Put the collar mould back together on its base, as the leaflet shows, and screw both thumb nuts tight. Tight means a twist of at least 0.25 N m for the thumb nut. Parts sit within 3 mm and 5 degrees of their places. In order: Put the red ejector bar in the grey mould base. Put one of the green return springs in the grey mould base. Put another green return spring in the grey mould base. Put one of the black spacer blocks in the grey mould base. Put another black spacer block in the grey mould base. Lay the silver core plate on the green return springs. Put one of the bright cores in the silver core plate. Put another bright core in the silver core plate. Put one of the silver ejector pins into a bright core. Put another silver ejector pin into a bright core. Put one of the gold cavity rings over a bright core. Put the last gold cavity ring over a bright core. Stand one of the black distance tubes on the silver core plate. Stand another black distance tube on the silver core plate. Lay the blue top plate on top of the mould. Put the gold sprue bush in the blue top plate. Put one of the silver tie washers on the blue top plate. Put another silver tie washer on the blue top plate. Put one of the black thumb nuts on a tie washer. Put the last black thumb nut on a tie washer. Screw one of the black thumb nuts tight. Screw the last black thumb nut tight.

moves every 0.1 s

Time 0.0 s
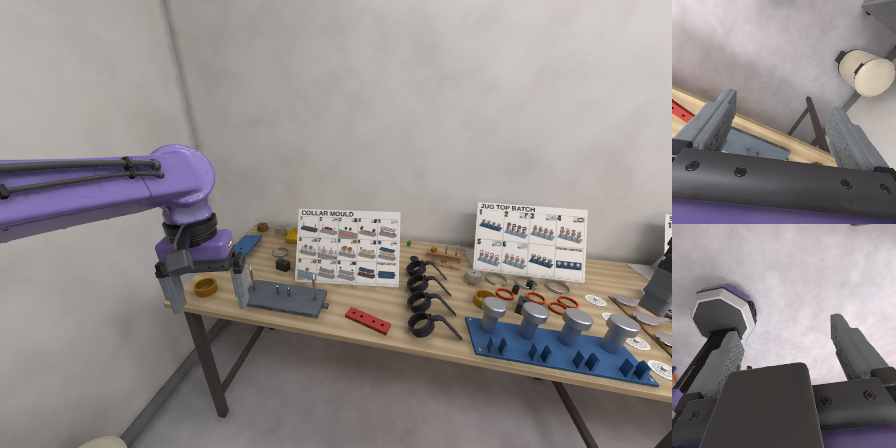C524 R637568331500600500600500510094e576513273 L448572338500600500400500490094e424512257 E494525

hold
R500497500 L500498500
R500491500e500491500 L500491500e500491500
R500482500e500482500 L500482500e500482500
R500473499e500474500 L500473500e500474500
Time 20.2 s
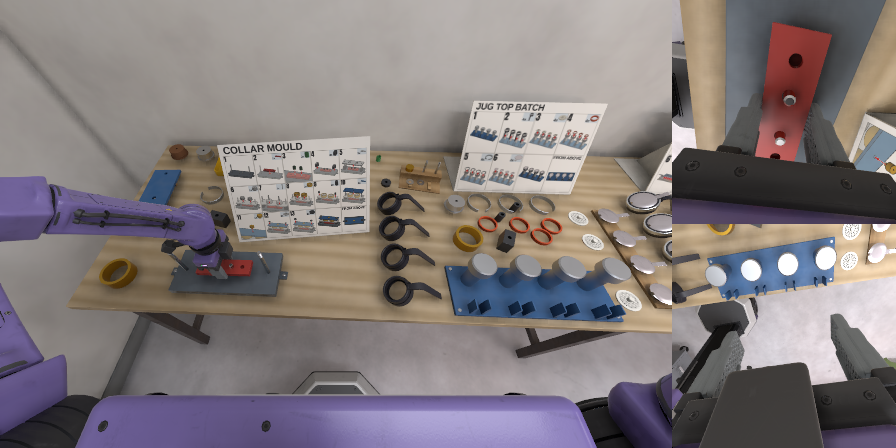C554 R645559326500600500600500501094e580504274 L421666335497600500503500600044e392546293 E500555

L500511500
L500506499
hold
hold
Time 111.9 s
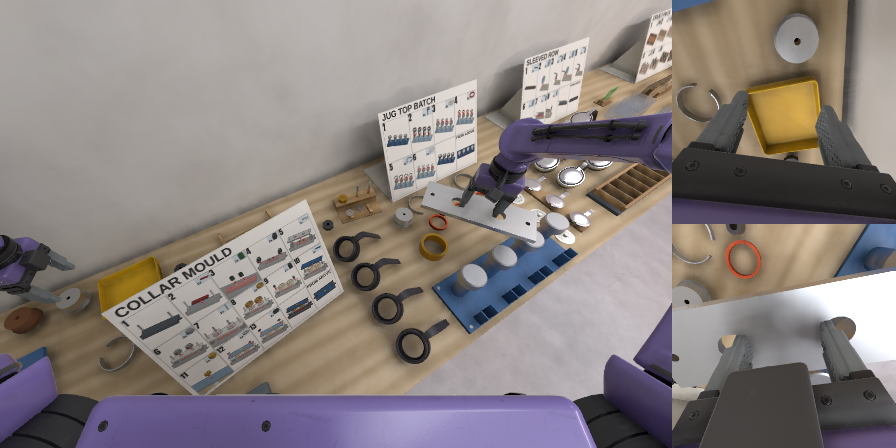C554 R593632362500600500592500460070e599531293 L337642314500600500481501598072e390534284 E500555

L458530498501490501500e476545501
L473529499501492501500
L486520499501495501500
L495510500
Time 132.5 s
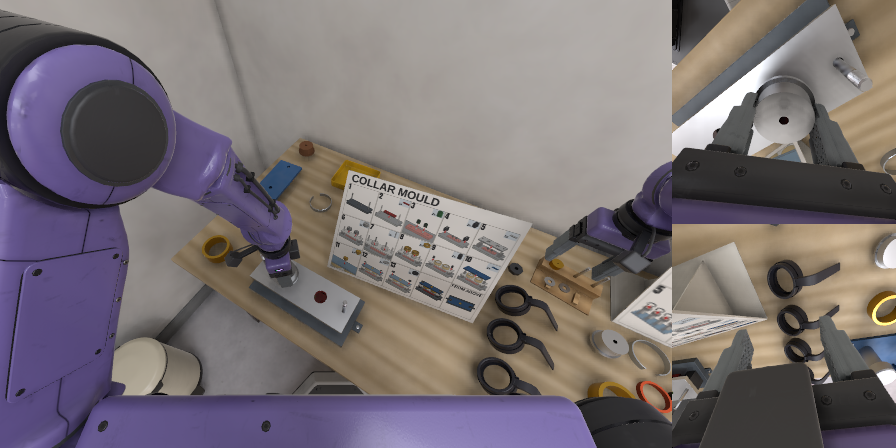C554 R619613313499600501587501450072e631588235 L468648325500600500477500597055e460517290 E500555

R566501470e495498468
R566505468e495497472
R565509467e494501476
R564514467e493505479
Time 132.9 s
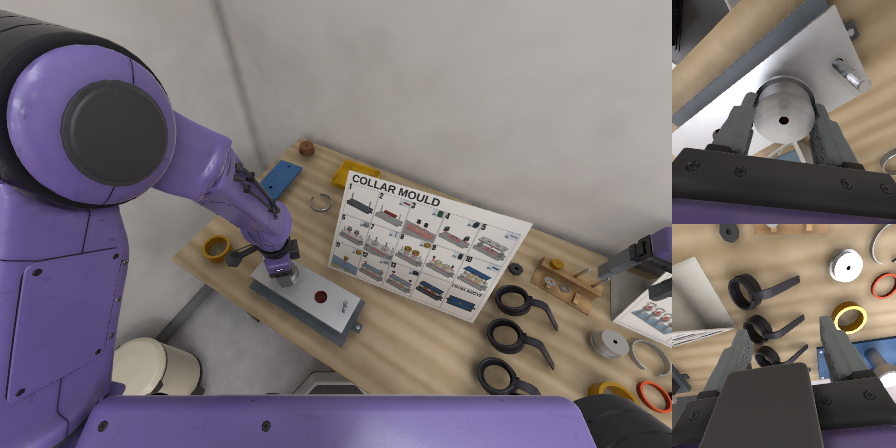C554 R638614304499600500586501450072e630588225 L468648325500600500477500597055e460517290 E500555

R561520467e491512484
R556530469
R551540471
R541551477
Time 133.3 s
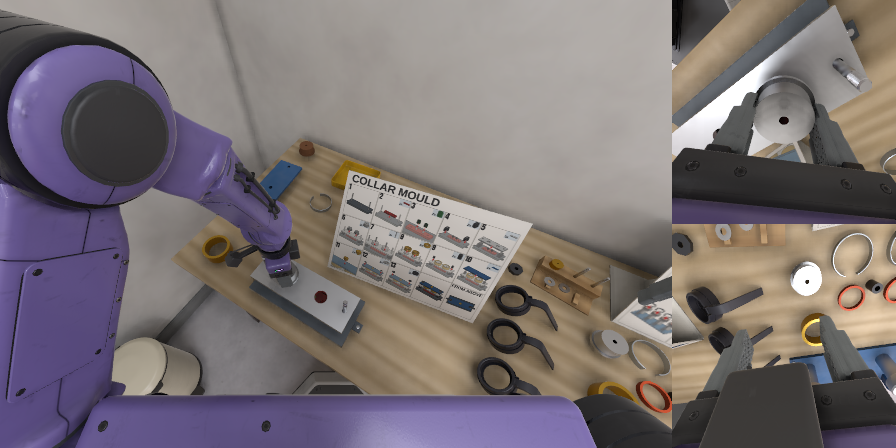C554 R658621294499600500586501450072e626593221 L468648325500600500477500597055e460517290 E500555

R530560482e482539503
R518564489e482538504
R509563494e485528501
R503555498
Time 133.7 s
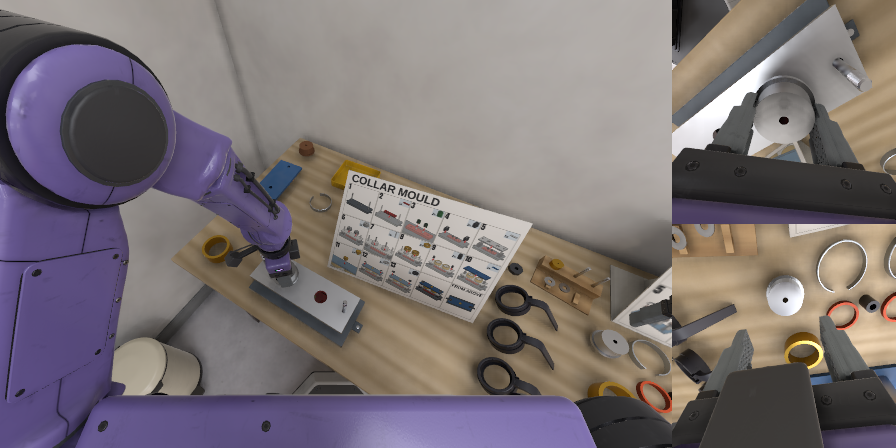C554 R668640289499600500586501450072e621604222 L468648325500600500477500597055e460517290 E500555

R501543499
R500528499
hold
R500506499
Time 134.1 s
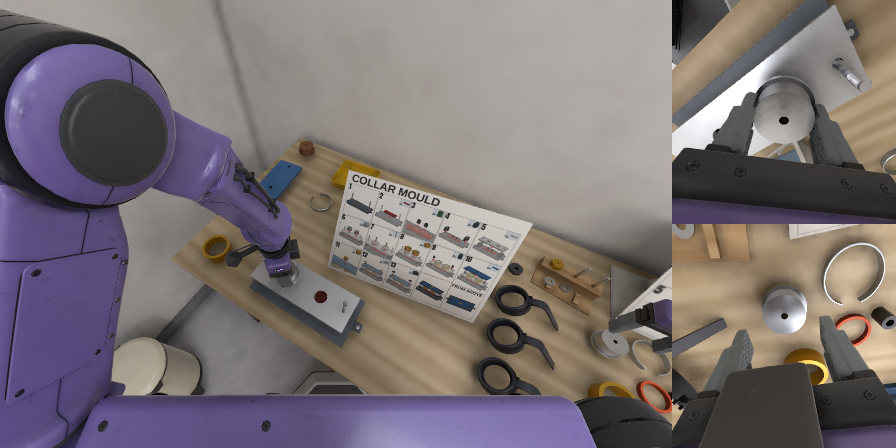C554 R668653289500600500586500450072e619607221 L468648325500600500477500597055e460517290 E500555

hold
hold
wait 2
L500500501
L500501501
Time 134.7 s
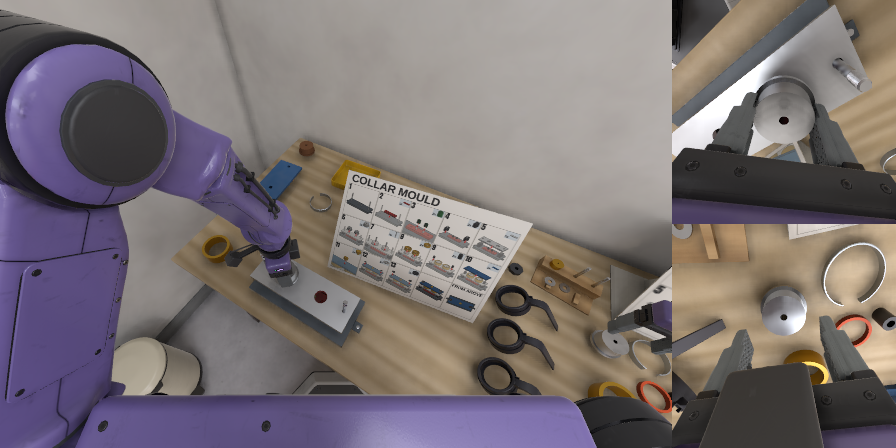C554 R668654289500600500586500450072e619607221 L468648325500600500477500597055e460517290 E500555

L500503501
L500505501
L500506500
L500506500
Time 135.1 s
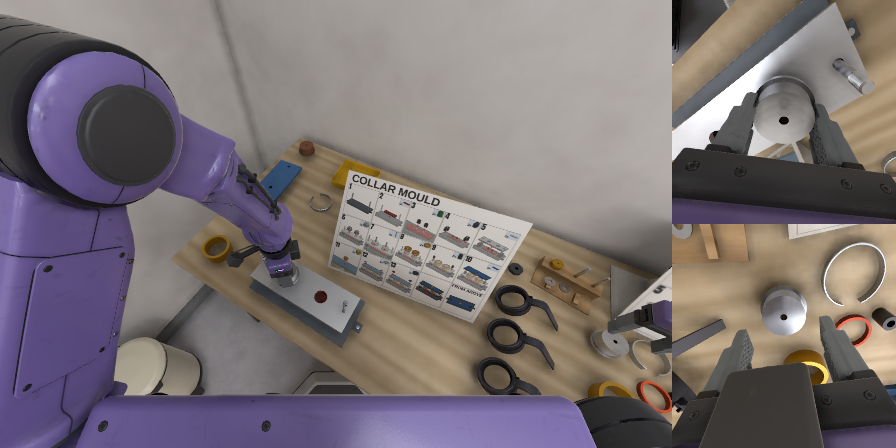C554 R668654288500600500586500450072e619607221 L468650325500600500477500597055e460518291 E500555

L500506499
L500506500
L500506500
L500505500
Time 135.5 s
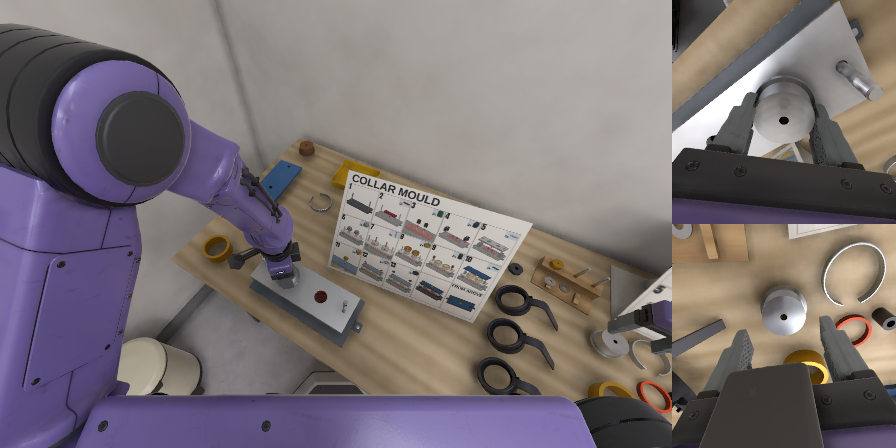C554 R668654288500600500586500450072e619607221 L468652325500600500477500597055e460520292 E500555

hold
hold
L499501500500500500514
R500501500500503500500
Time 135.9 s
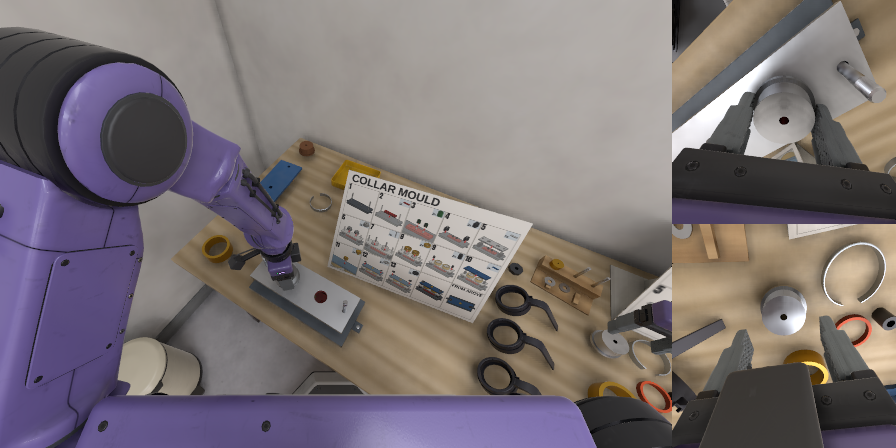C554 R668654289500600500586500450072e619607221 L468653325500600500477500597069e460521293 E500555

R500503500500506500500 L499500500
R500505500500511500500 L500492500
R500507500500515500500e503492495 L500482500
R499508499500517500500 L500474500
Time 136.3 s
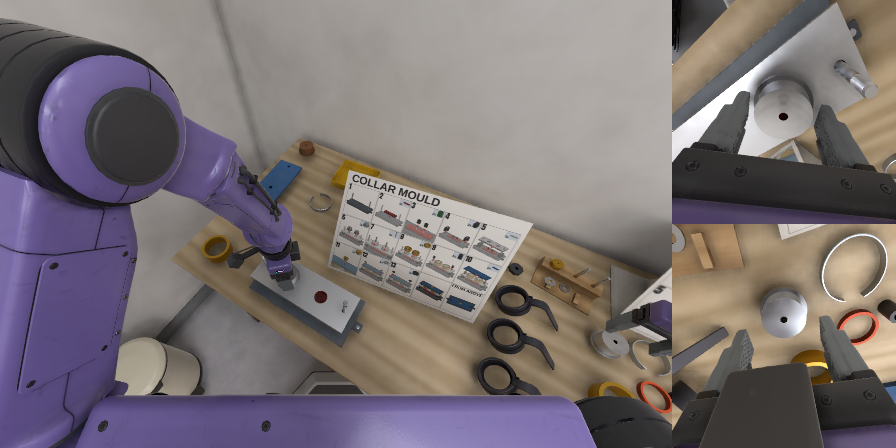C554 R668656288500600500579500439072e619607221 L468650325500600500477500597069e460519292 E500555

R499509499501516500500 L497470500500499500500
R499514499501511500500 L488468504500497500500
R500521500501507500500 L476468509500495500500
R500526500 L461471516500493500500
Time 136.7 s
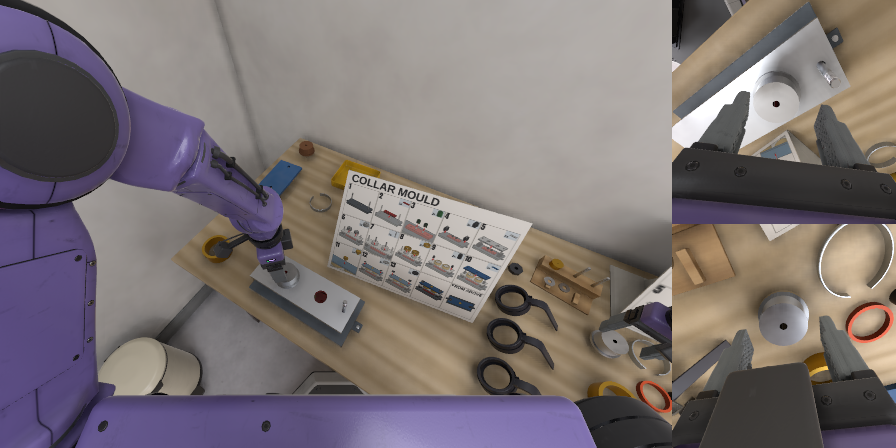C554 R668661288500600500571500429072e619606220 L463639327500600501474499597069e456513286 E500555

R499528500 L449477520500492500500
R499522500e500501501 L440483523500491501500
R499516500e502497500 L436488524500491501500
L435492524500491501500
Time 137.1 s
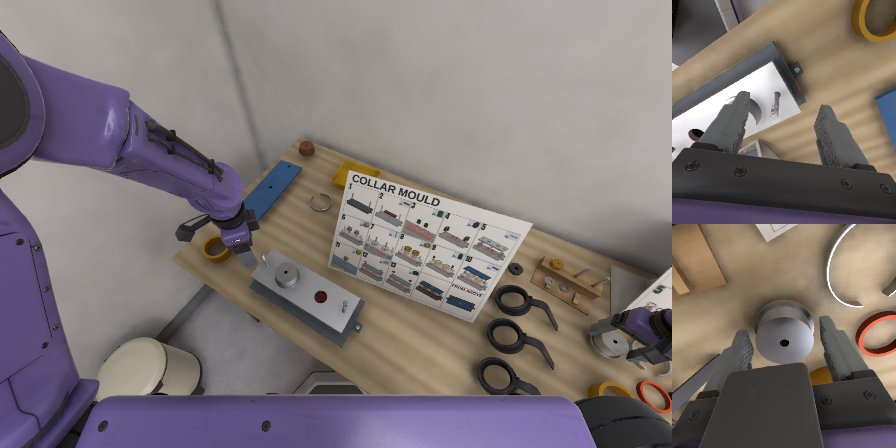C554 R668669288500600500570500429072e619607221 L444634334500600501465499594069e446510285 E500555

R500503500500500500460 L436494525500491500500
R500500500500500500460 L435496525500491500500
R500498500500499500460 L435498525500491501500
R500490500500499500490 L436500524500491501500
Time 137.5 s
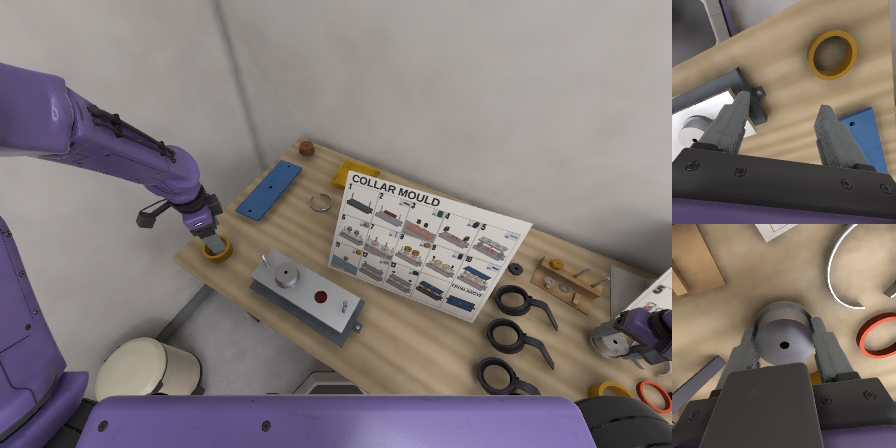C554 R668669288500600500571500429055e620606220 L423632342500600500455500589069e433512288 E500555

R500479500500499500490 L440500523500492501500e474516512
R500463500500497499490 L449501519500493501500e478515511
R500448500500495499500 L459500515500495501500e484512508
R500437500500493500500 L475500509e490508505
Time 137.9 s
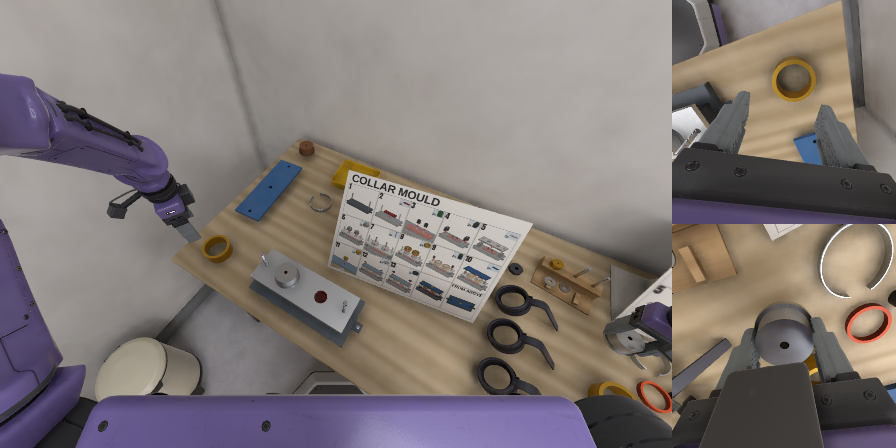C554 R668657288501600500573500432055e621603218 L406632348500600500448500586069e425517292 E500555

R500431500500492500500 Le496504503
R500428500499492501500 L497500501
R500428500499491500500e513472501
R498427502499491500500e514471505
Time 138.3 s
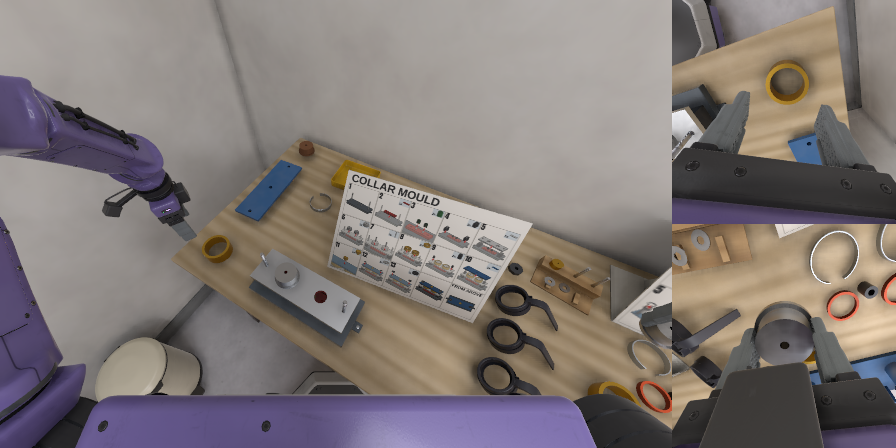C554 R668634288500600500579500439055e624595218 L404632349499600500448500585069e424518293 E500555

R493428504500491500500
R484431510500491500500
R475436516500491501500
R463445523500491501500
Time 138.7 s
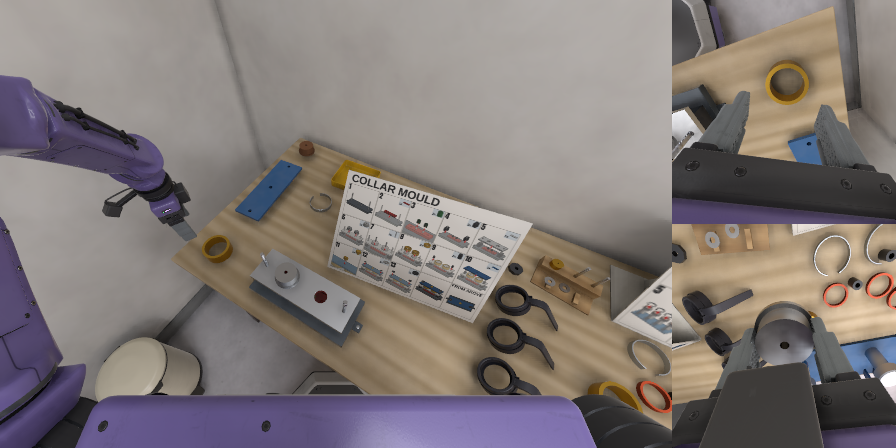C554 R663611292500600501585500447055e628585219 L404632349499600500448500585069e424518293 E500555

R454455528499491501500
R445467532499492500500
R441476534499492500500
R437484534500492500500e507488521
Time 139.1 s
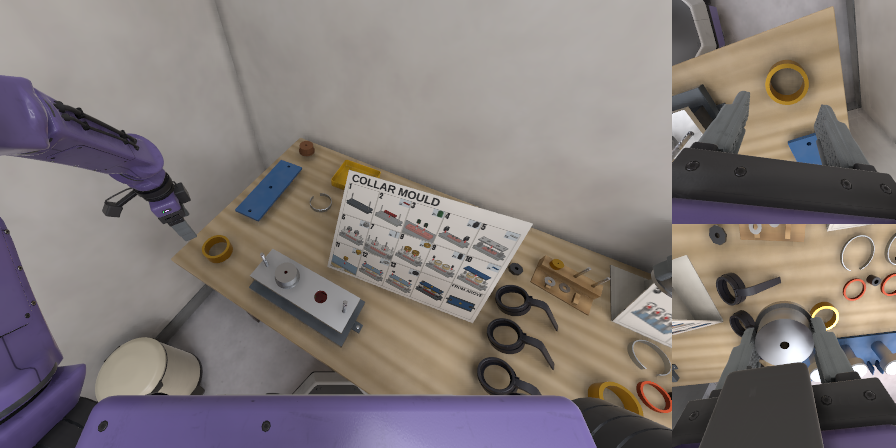C554 R646600302501600500590499456055e632576223 L404632349499600500448500585069e424518293 E500555

R436489533501491501500
R435495532501491501500
R434498530500491501500
R433502528500491501500
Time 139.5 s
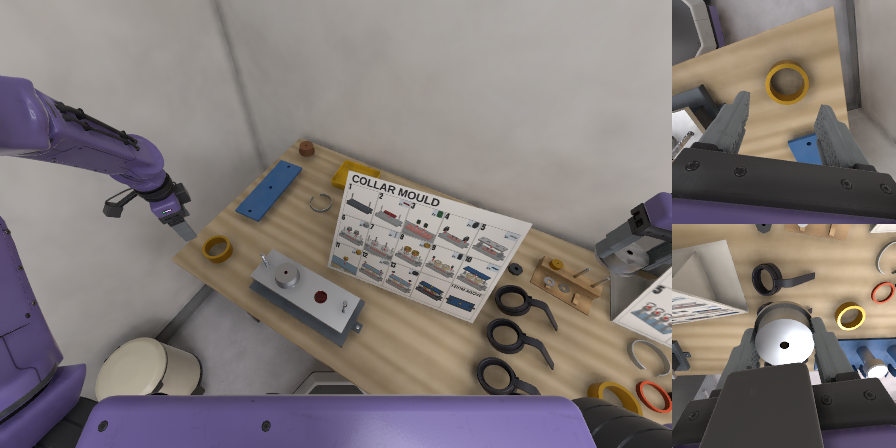C554 R624599312500600500594500465055e634573232 L404633349499600500448499585069e424518293 E500555

R431505526500491500500
R431508523500491500500
R431509520500492500500
R435510517501492501500
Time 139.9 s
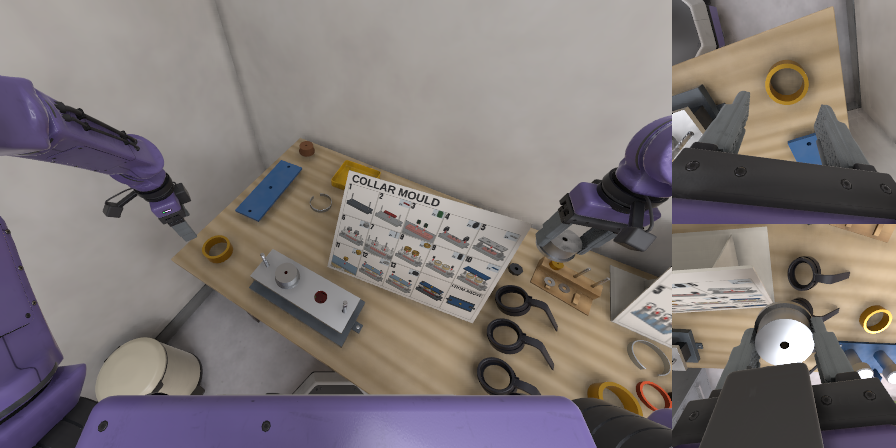C554 R605602319501600499596499473055e635568244 L404633349499600500448500585069e424518293 E500555

R440510513501493501500
R447509510501493501500
R452509507500494501500
R450510506500494501500
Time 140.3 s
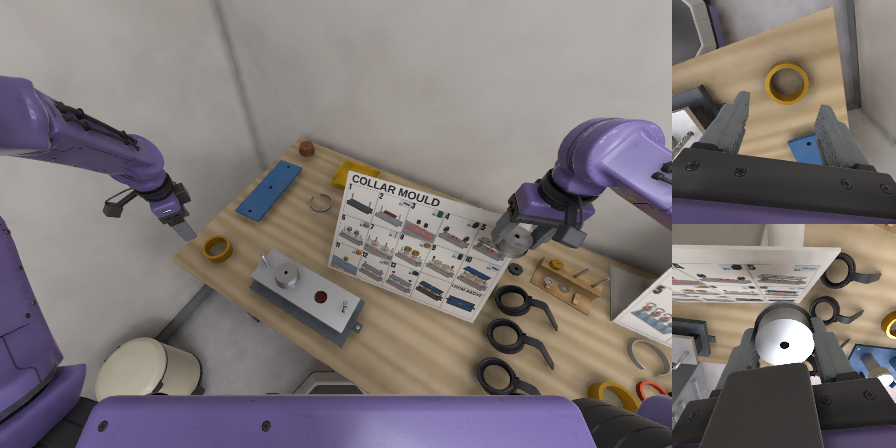C554 R584605323500600500598500482055e633564255 L404633349499600500448500585069e424518293 E500555

R444511505500493501500
R436513503500493500500e487490544
R432515501501492500500e481490549
R429516499501492500500e478492551
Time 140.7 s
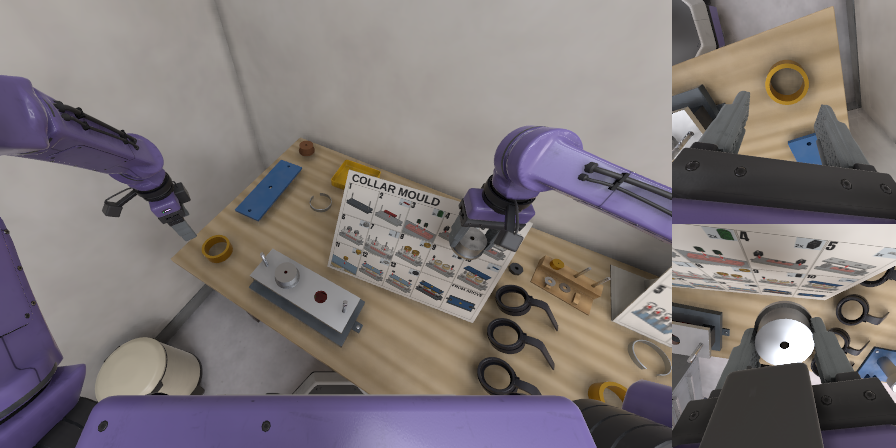C554 R567609324501600499599499489055e629560269 L404632349499600500448500585069e424518293 E500555

R429516497501491501500e473493552
R429518495500491501500e468494553
R430519493500491501500e463495552
R431520491500492501500e457498551
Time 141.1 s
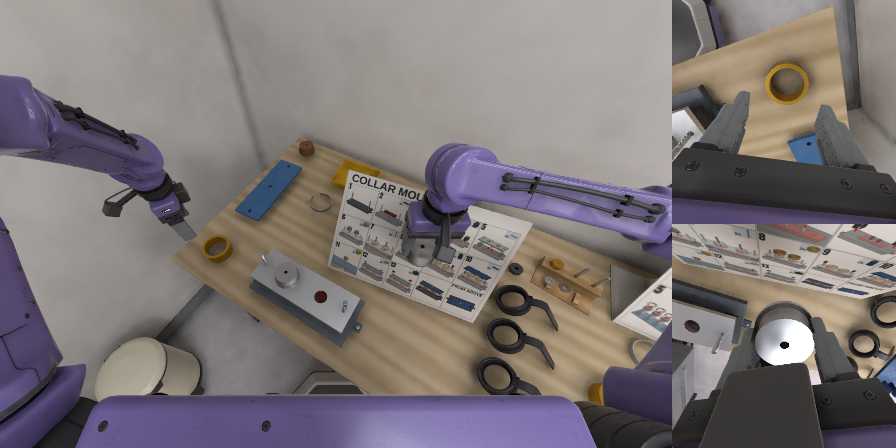C554 R541616322501600500600499500055e619558286 L404632349499600500448499585069e424518293 E500555

R431520490500492501500e455501548
R432521488500492501500e451504545
R432523487501491501500e446507542
R433526486501491501500e442509538
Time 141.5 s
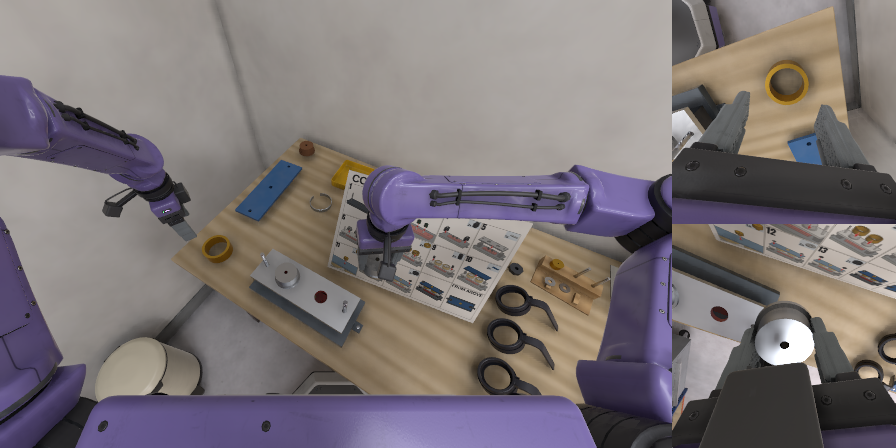C554 R519623318501600500600499510055e603559302 L404632349499600500448499585069e424518293 E500555

R435529486501491501500e442514533
R437533487500491501500e441519528
R441537487500492501500e444524522
R451540489500492501500e451527515 Le500500499
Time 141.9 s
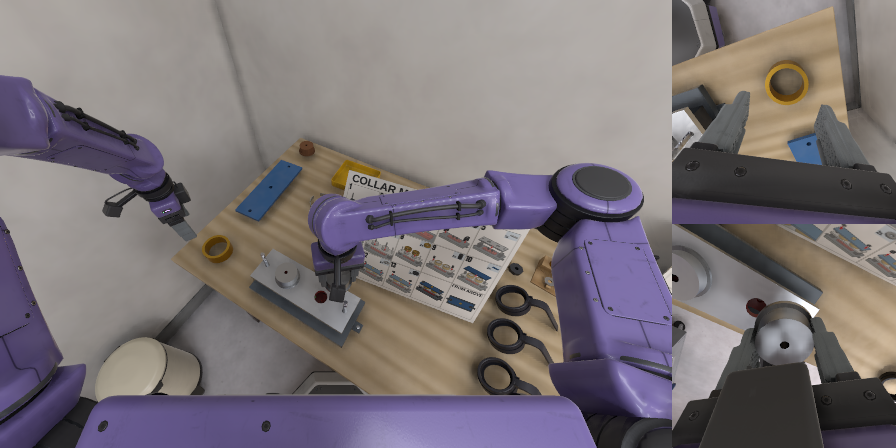C554 R499635314501600499598499520055e583564312 L404632349499600500448499585069e424518293 E500555

R462541491501493501500e463529509
R477537495501495501500
R488531497501497501500
R496519499
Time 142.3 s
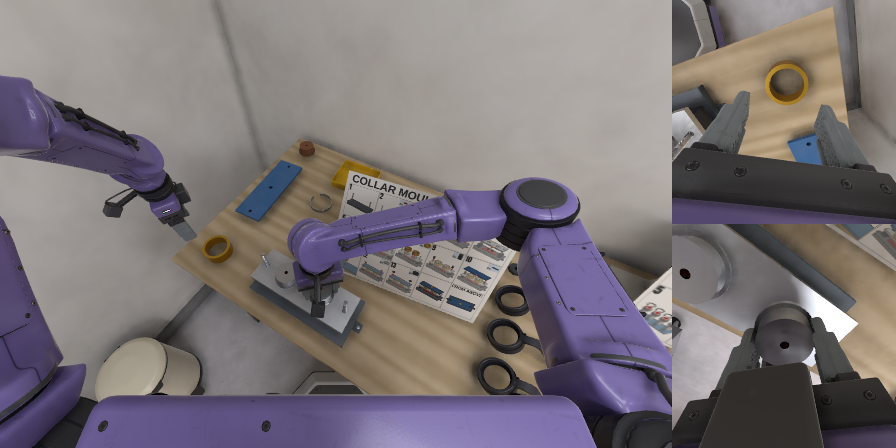C554 R491647312500600500597500525055e573573314 L404633349499600500448500585069e424518293 E500555

hold
R500502500
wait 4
R501499501 L501499500
hold
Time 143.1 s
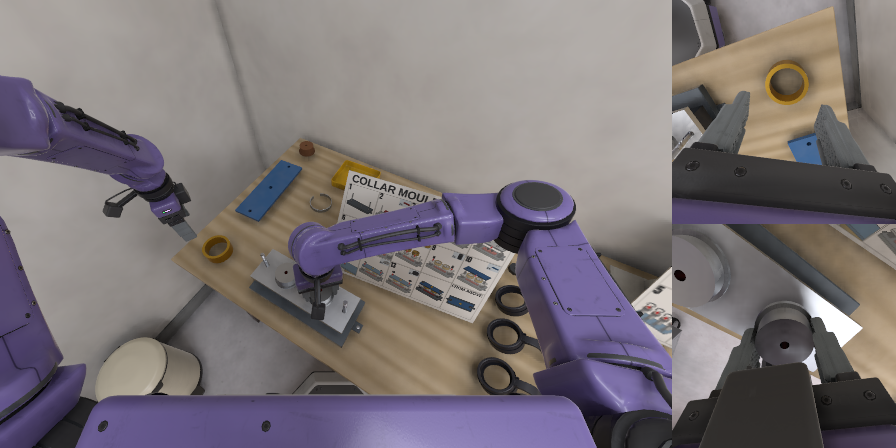C554 R490649312500600500597500525055e572574314 L404633349499600500448500585069e424518293 E500555

R500500501
hold
hold
R500499500
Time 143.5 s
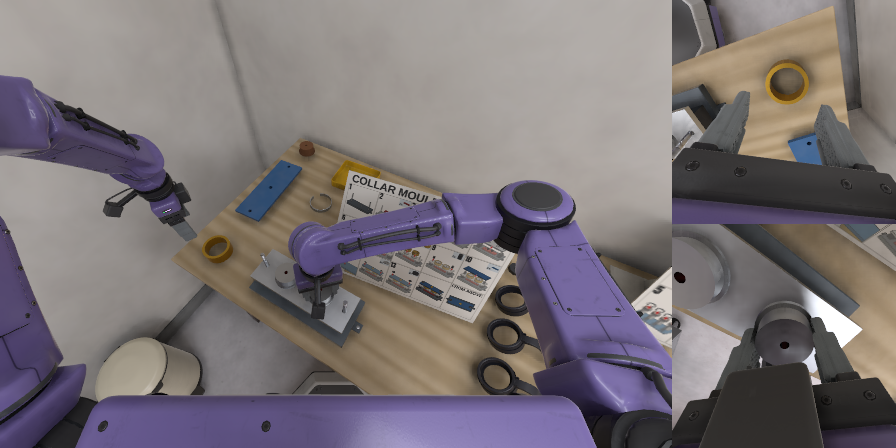C554 R491649312500600500597500525055e572574314 L405633349499600500448500585069e424518293 E500555

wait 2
R500500499
R499502499
R499504499
R499505499
R500505499
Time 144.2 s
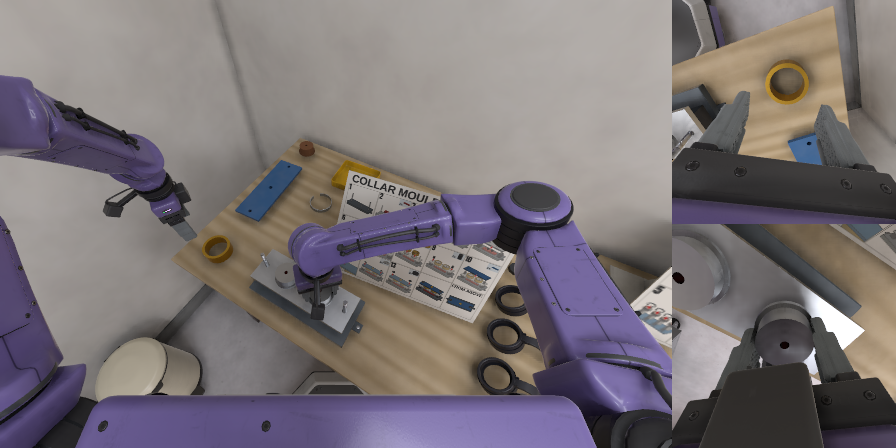C554 R490650312500600500597500525055e572575314 L405633349499600500448500585069e424518293 E500555

R500506500
R501506500
R501506500
R501505500
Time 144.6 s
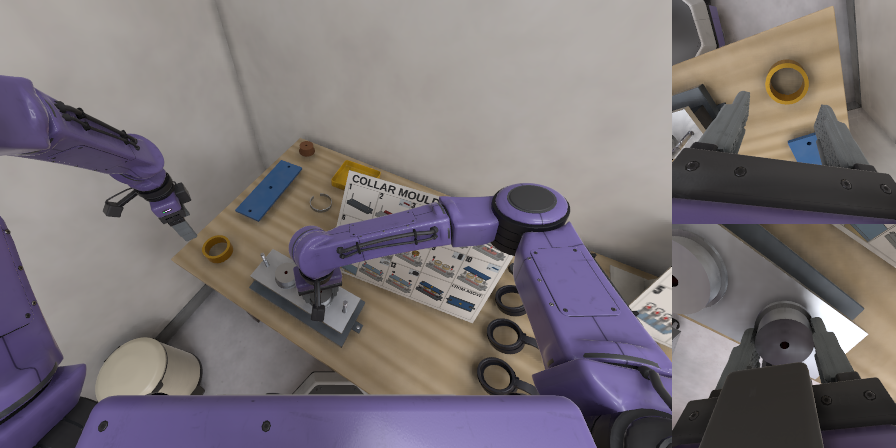C554 R490652312500600500597500525055e571576314 L405633349499600500448500585069e424518293 E500555

R500504500e502507499
Re502507499
hold
hold
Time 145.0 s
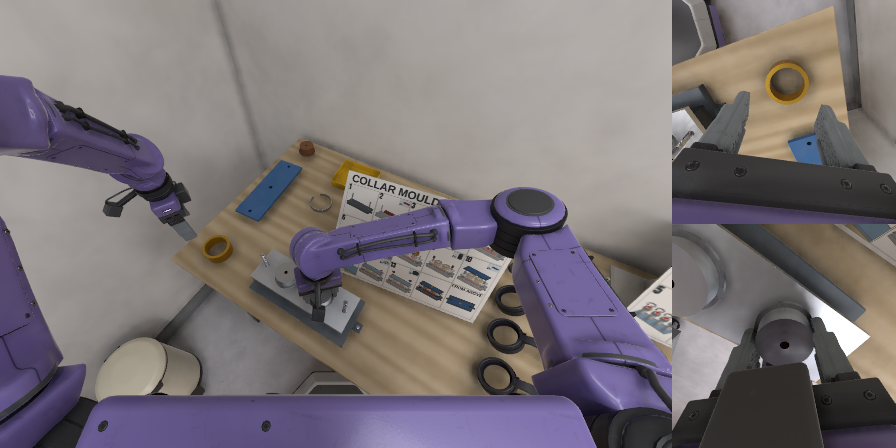C554 R490653312500600500597500525055e572578314 L405632349499600500448500585069e424518293 E500555

hold
R500501500500500500515
R500501500500500500513
hold
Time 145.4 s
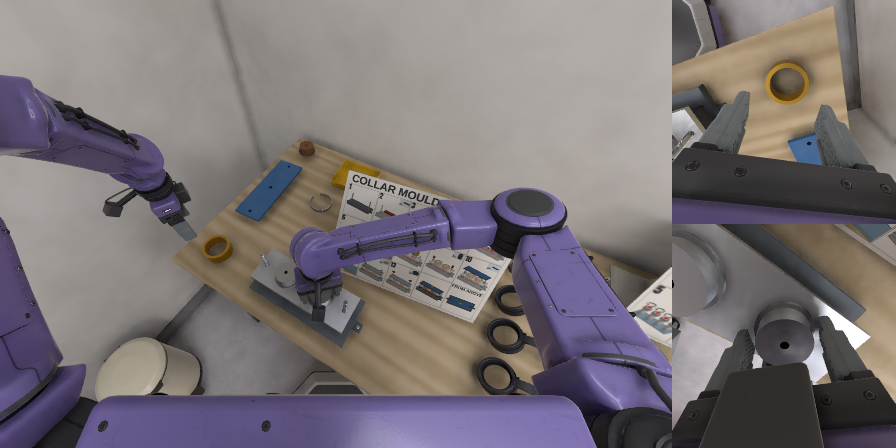C554 R490653312500600500597500525070e572578314 L405632349499600500448500585069e424518293 E500555

hold
R500495499
R500486499
R501473500500499500500
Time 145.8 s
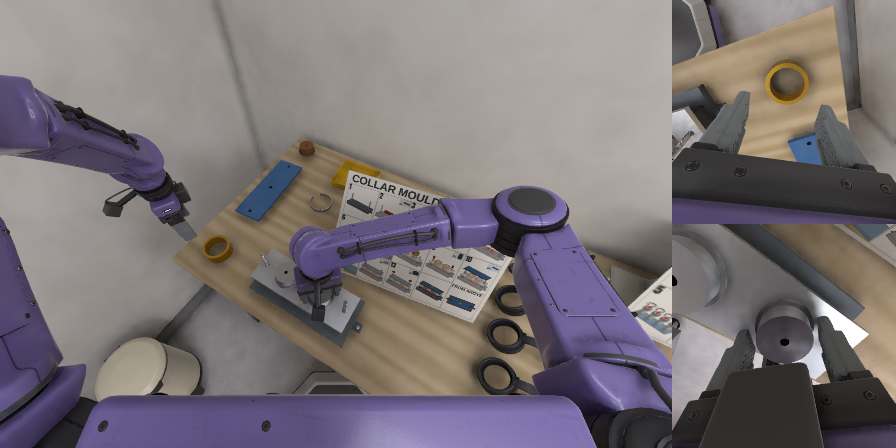C554 R490651312500600500597500525068e572577314 L405632349499600500448500585069e424518293 E500555

R501459500500498500500e503473502
R505448501500496500500e509469500 Le500500500
R512440502500495500500e516466497
R522438505500494500500e524466494
